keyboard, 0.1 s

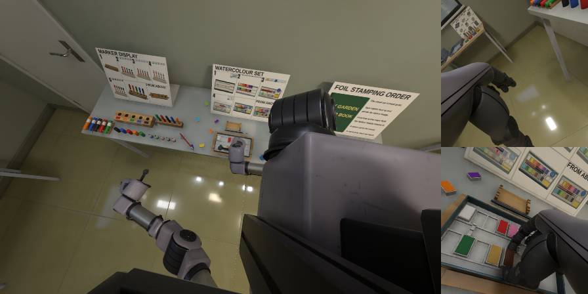R 76 862 278, -12 99 -6, 38 11 92, 14, tips 14 25 124, 22 65 125, 5 45 63, -12 42 56, -28 40 51. L -449 828 59, 0 100 0, 98 0 -19, 96, tips 15 12 123, 26 -105 124, 5 -106 125, -16 -106 122, -40 -102 103. Base. Camera 887, 0 95 31, 100 0 0

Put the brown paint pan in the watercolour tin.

R> l1 x14 thumb -1 -4 1 index 0 5 1
